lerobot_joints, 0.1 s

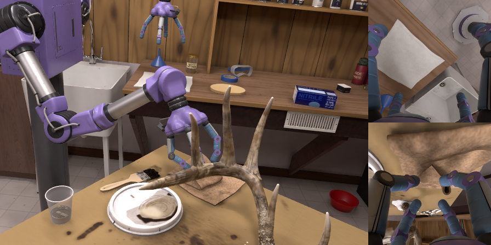R joints 29 14 96 36 -117 23, 712 -429 73, 47 -31 -83, 88 26 40, 60, tips 0 -40 179, 40 0 179, 0 40 179, -39 0 179. L joints 0 139 117 -68 83 -96, 444 406 297, 0 0 -100, 0 -100 0, 195, tips 0 110 179, 110 0 179, 0 -110 179, -110 0 179. Camera 698 -1289 583, -5 91 -41, 99 10 9
{"right_j1.pos": 28.6, "right_j2.pos": 14.2, "right_j3.pos": 96.2, "right_j4.pos": 35.6, "right_j5.pos": -117.4, "right_j6.pos": 23.1, "right_grip.pos": 31, "right_thumb_x.pos": 0.0, "right_thumb_y.pos": -39.7, "right_thumb_z.pos": 178.8, "right_index_x.pos": 39.7, "right_index_y.pos": -0.3, "right_index_z.pos": 179.1, "right_middle_x.pos": 0.1, "right_middle_y.pos": 39.8, "right_middle_z.pos": 178.9, "right_ring_x.pos": -39.1, "right_ring_y.pos": -0.3, "right_ring_z.pos": 178.7, "left_j1.pos": -0.2, "left_j2.pos": 139.0, "left_j3.pos": 116.6, "left_j4.pos": -68.2, "left_j5.pos": 83.0, "left_j6.pos": -95.7, "left_grip.pos": 100, "left_thumb_x.pos": 0.0, "left_thumb_y.pos": 109.8, "left_thumb_z.pos": 178.8, "left_index_x.pos": 109.9, "left_index_y.pos": 0.0, "left_index_z.pos": 178.8, "left_middle_x.pos": 0.0, "left_middle_y.pos": -109.9, "left_middle_z.pos": 178.8, "left_ring_x.pos": -109.9, "left_ring_y.pos": 0.0, "left_ring_z.pos": 178.8}

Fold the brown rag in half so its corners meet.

{"right_j1.pos": 27.0, "right_j2.pos": 13.3, "right_j3.pos": 97.4, "right_j4.pos": 31.4, "right_j5.pos": -113.7, "right_j6.pos": 23.7, "right_grip.pos": 23, "right_thumb_x.pos": 0.0, "right_thumb_y.pos": -29.7, "right_thumb_z.pos": 174.8, "right_index_x.pos": 23.7, "right_index_y.pos": -0.3, "right_index_z.pos": 173.1, "right_middle_x.pos": 0.1, "right_middle_y.pos": 24.8, "right_middle_z.pos": 172.9, "right_ring_x.pos": -24.1, "right_ring_y.pos": -0.3, "right_ring_z.pos": 172.7, "left_j1.pos": -0.3, "left_j2.pos": 139.0, "left_j3.pos": 116.5, "left_j4.pos": -68.2, "left_j5.pos": 83.0, "left_j6.pos": -95.7, "left_grip.pos": 100, "left_thumb_x.pos": 0.0, "left_thumb_y.pos": 109.8, "left_thumb_z.pos": 178.8, "left_index_x.pos": 109.9, "left_index_y.pos": 0.0, "left_index_z.pos": 178.8, "left_middle_x.pos": 0.0, "left_middle_y.pos": -109.9, "left_middle_z.pos": 178.8, "left_ring_x.pos": -109.9, "left_ring_y.pos": 0.0, "left_ring_z.pos": 178.8}
